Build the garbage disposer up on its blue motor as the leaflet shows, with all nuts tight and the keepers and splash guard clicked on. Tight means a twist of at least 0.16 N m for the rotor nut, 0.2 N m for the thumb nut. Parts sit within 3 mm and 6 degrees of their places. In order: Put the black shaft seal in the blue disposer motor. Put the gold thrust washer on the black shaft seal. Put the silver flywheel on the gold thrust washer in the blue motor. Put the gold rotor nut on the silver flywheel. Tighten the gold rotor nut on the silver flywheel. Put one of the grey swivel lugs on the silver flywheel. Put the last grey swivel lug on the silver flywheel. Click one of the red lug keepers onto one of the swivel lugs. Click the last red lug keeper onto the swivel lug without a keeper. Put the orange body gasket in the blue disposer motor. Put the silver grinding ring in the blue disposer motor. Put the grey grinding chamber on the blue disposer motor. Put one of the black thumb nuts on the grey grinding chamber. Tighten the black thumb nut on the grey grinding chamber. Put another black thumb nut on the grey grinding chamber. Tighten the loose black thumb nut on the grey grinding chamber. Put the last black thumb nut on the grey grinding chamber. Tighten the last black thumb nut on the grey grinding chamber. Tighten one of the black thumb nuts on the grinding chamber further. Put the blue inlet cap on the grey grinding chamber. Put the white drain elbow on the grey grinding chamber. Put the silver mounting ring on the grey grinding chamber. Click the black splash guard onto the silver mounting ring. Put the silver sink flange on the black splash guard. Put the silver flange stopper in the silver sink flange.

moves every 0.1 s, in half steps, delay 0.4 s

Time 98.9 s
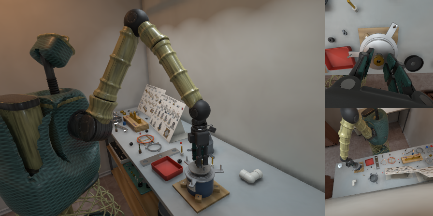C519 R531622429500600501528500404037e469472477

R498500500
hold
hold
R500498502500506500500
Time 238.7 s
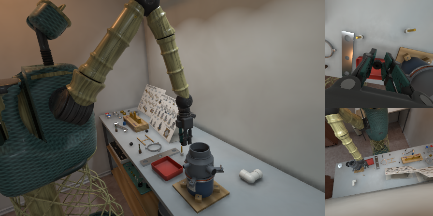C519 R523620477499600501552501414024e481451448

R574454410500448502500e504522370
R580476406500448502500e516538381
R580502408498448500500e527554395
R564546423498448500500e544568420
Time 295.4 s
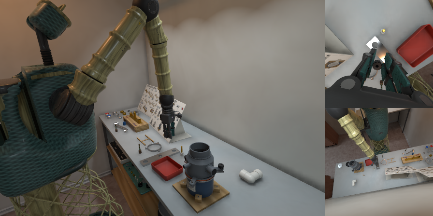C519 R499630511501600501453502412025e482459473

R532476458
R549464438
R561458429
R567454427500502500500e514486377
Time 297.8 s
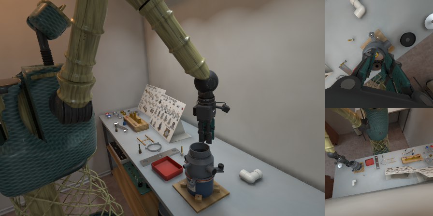C519 R533591417502600504451504413025e458439407

R491600486500500500500e584548488
R500590494
R500570498
R498546502
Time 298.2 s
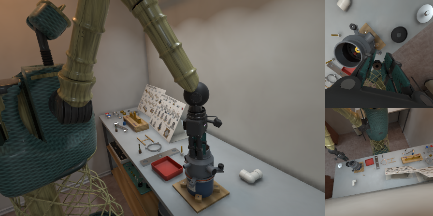C519 R524603405502600503451504413025e464441411

R498528504
R498512502
R500504502
hold
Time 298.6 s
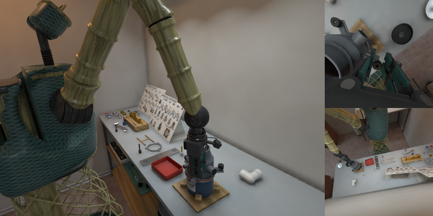C519 R524620404502600504451504413025e478451408

hold
R498498500
hold
hold
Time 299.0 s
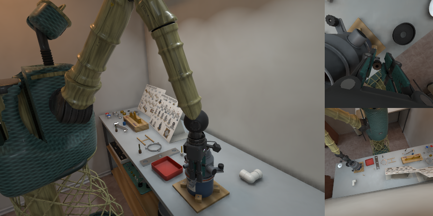C519 R524622404502600504451504413025e480452408

hold
R492506506
R486514511
R488520509
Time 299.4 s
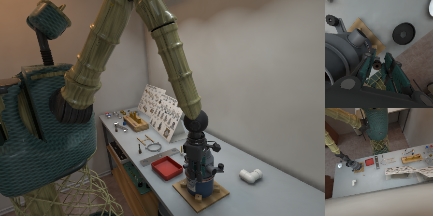C519 R524622404502600504451504413025e480452408

R492522506
R496520504
R498516502
R498514500
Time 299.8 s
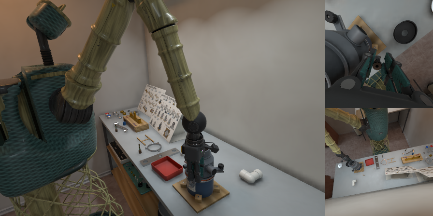C519 R522624406502600504451504413025e482453408

R496508500
hold
hold
R492500494500550502500
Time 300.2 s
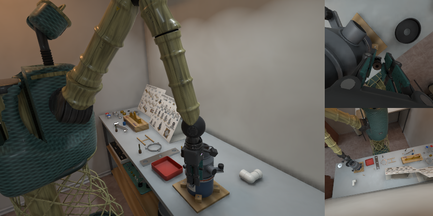C519 R522628406502600504451504413025e485456407

R488500491502600504500
R486498491502616506500
R484498493502618506500
R482498497502618506500
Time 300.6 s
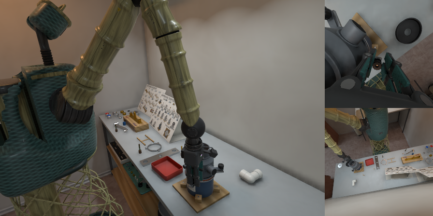C519 R522629406503600504438505422025e485456409

R482498499502610506514
R488498501500568504507
R494498500500524504500
R498500500500504502500
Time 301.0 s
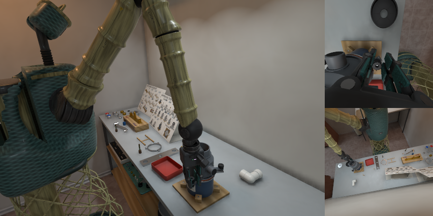C519 R519629405503600504400503499025e486456416

R500500500500492500500
R506498502498450498500
R514494503498406496500
R514496505498386496500
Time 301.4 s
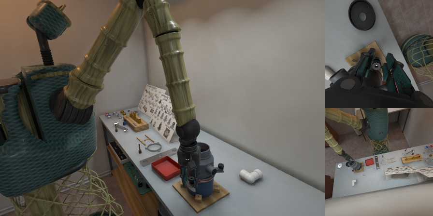C519 R517629404502600504404501529032e487456420

R514498503498382496500
R512498507498384496500
R509498512498392496496
R507498512500432496500
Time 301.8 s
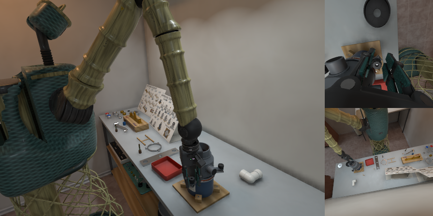C519 R519628405502600504405503470032e486455415

R502500510502478496500
R496500508
R490500510
R487500513
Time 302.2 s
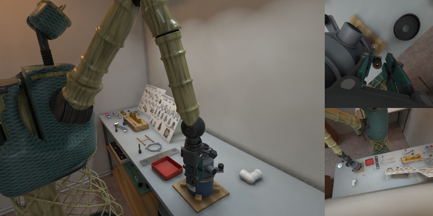C519 R522628407502600504448504415029e485456409

R485500513
R486500505
R490500494
R499500488
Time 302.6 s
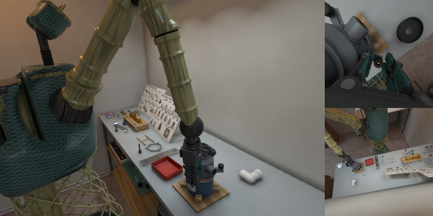C519 R520628408503600504452505413030e484455408

R511500485
R519500485
R519500487
R516498497
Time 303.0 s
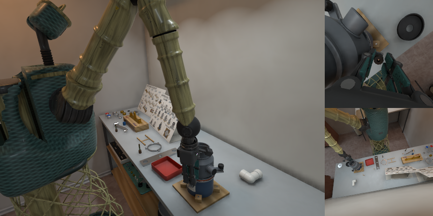C519 R519628408503600505451506413029e483455406

R510498508
R497500514
R485500515
R479500517
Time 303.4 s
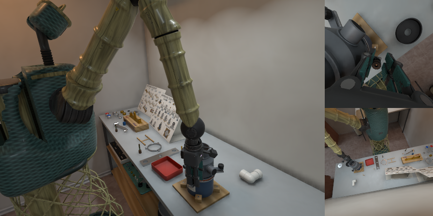C519 R523628406503600505451506413028e484456405

R481500515
R484500505
R490500494
R501500488
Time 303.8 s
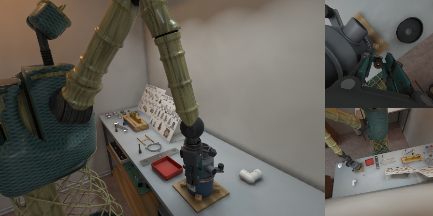C519 R520629408503600505451506413030e484456408

R513500487
R519498485
R521498485
R518498493
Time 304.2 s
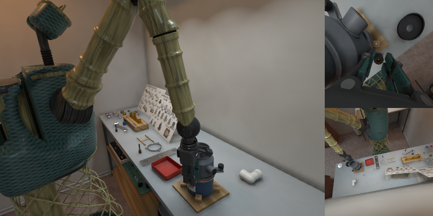C519 R519629408503600505451506413029e484455407

R508498508
R495500514
R485500515
R479500515
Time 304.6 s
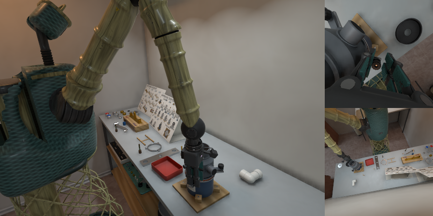C519 R523629406503600505451506413028e484456405

R481498515
R484498505
R490498492
R501498488
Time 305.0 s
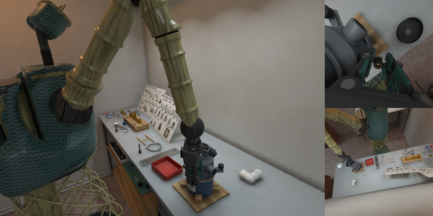C519 R520629408503600505451506413029e484456407

R511500487
R517500485
R517500485
R516500495
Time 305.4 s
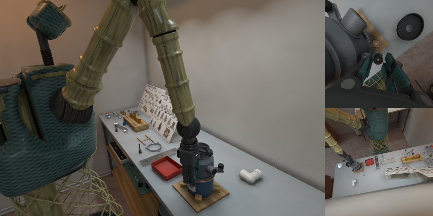C519 R519629408503600505451506413029e484455406

R508500508
R497498514
R487496515
R481496515
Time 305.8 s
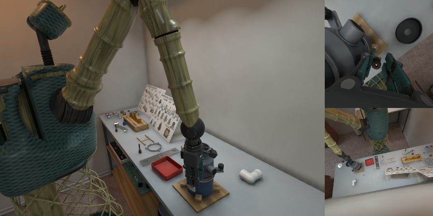C519 R522629406503600505450506413029e484456405

R481498517
hold
hold
hold
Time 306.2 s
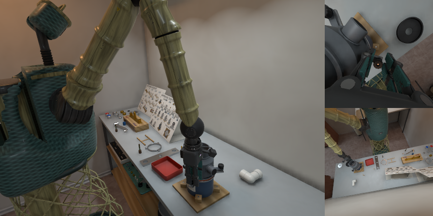C519 R520629408503600505451506413029e484456408

R496500496
R494500490
R501500486
R511500485
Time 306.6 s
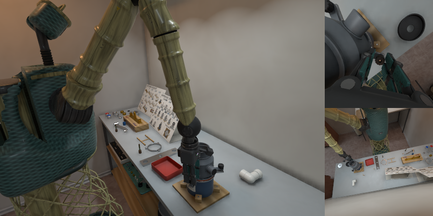C519 R519629409503600505451506413029e484455408

R519500485e501506484
R519500485
R516500495
R508500506
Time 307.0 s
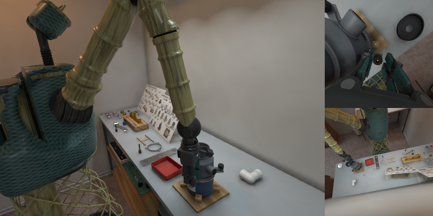C519 R520629407503600505451506413030e484456406

R497500512
R487498515
R479498515
R479500517
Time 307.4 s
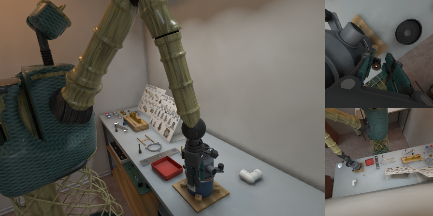C519 R523629406503600505450506413028e484457405

R484498505
R490498492
R501500488
R513500487
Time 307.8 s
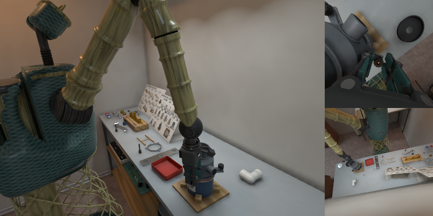C519 R519629409503600505451506413029e484456407

R519500485
R517500485
R516500495
R510500508
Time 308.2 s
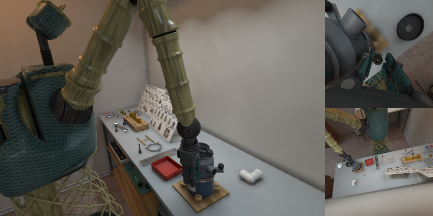C519 R520629407503600505451506413029e484456405

R499498514
R487498515
R481498517
R481498515
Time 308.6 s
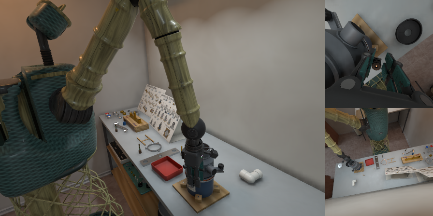C519 R523629406503600505451506413028e485457405

R484498505
R490498492
R501500486
R513500485
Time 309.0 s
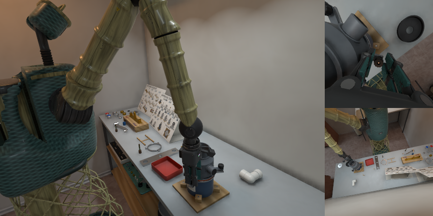C519 R520629409503600505451506413029e484456407

R519500485
R519500485
R516500493
R508500506
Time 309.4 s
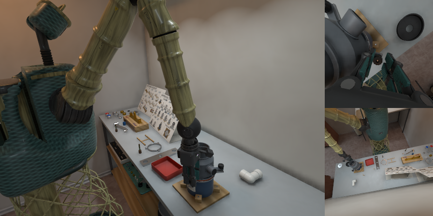C519 R519629407503600505451506413029e484456405

R497500512
R487498515
R481498515
R479500513
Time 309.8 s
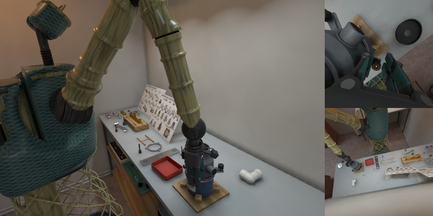C519 R523629406503600505450506413028e485457404

R484500503
R490500492
R501500488
R511500487
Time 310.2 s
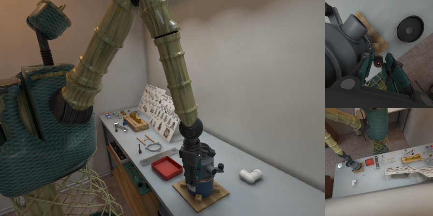C519 R520629408503600505451506413028e484456407

R517498485
R517498485
R516498493
R510498506
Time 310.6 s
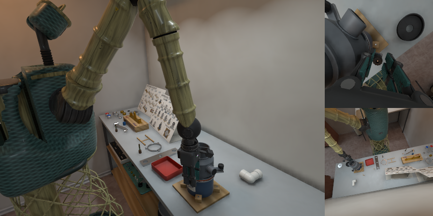C519 R520629407503600505451506413030e484456405

R499498512
R485498515
R479500517
R481500515
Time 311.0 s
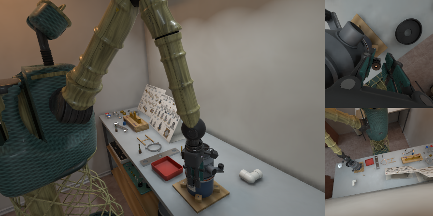C519 R523629406503600505450506413028e485457405

R484498505
R490498492
R501500486
R513500485
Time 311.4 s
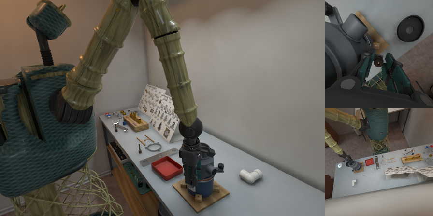C519 R519629408503600505451506413029e484456407

R519500483
R519500483
R514500495
R508500506
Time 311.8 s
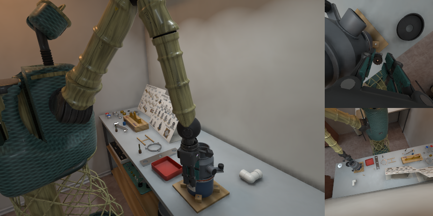C519 R520629407503600505451506413030e484456405

R497500512
R487500515
R479500515
R479500515
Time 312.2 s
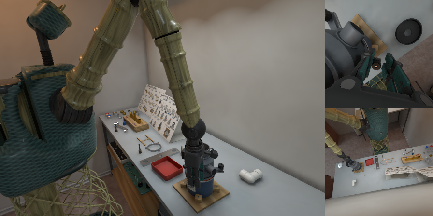C519 R523629406503600505450506413028e485457405

R488500511
R496500506
hold
hold
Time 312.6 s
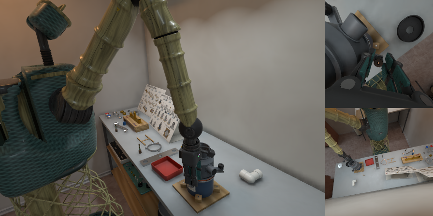C519 R519629408503600505451506413029e484456407

R496500496
R493500488
R501498486
R511498487
R519498485
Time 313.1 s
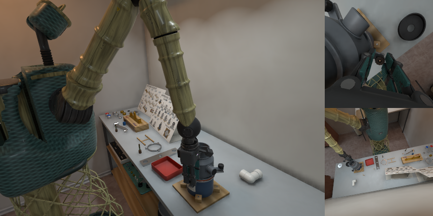C519 R519629409503600505451506413029e484456407

R521498483
R518500493
R510500504
R499500512
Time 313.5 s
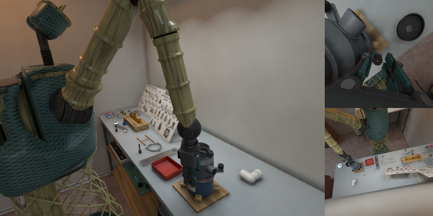C519 R520629407503600505451506413030e484456405

R487500515
R479500515
R479498515
R484498505
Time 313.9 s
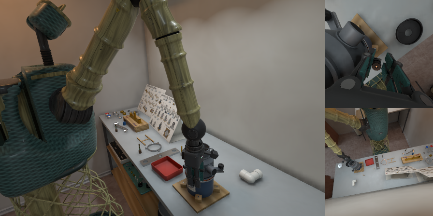C519 R523629406503600505450506413028e485457405

R490498494
R501498488
R513500487
R519498485
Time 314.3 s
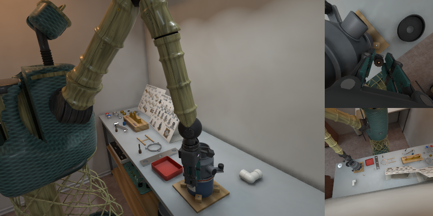C519 R519629409503600505451506413028e484456407

R523498485
R520498493
R510498506
R497498514
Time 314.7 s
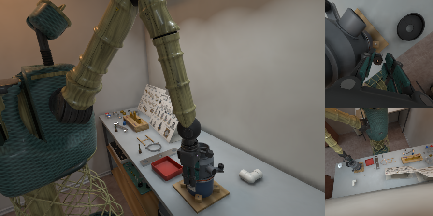C519 R520629407503600505451506413030e484456405

R487498517
R479500517
R477500515
R482500503
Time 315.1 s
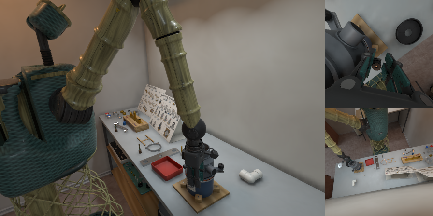C519 R523629406503600505451506413029e485457406

R490500492
R503500486
R515500485
R519498483
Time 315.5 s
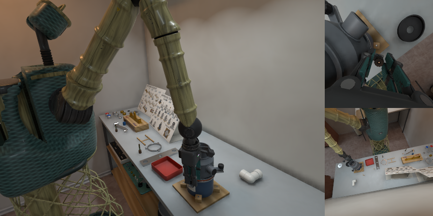C519 R519629409503600505451506413029e484456407

R523498481
R518500491
R512500503
R499500512
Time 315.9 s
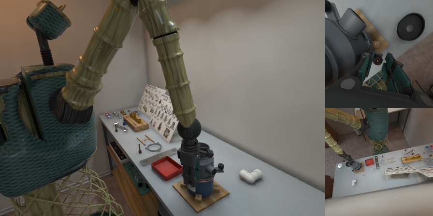C519 R520629407503600506451506413030e484456404

R485500515
R477498517
R479498515
R484500505
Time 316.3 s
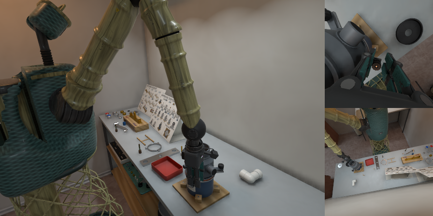C519 R523629406503600506450506413028e485457405

R490500494
R503500486
R513500485
R519500485
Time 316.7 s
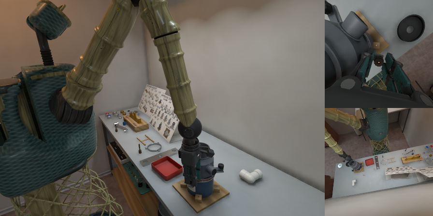C519 R519629409503600505451506413028e484456407

R521500485
R514500491498502500500
R502502502496502502480
hold
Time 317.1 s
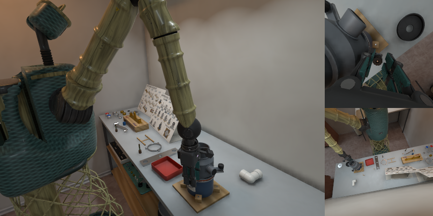C519 R520629407503600505451506413030e484457405

R496500504
hold
R496500502500506500500
R492500498500542502500
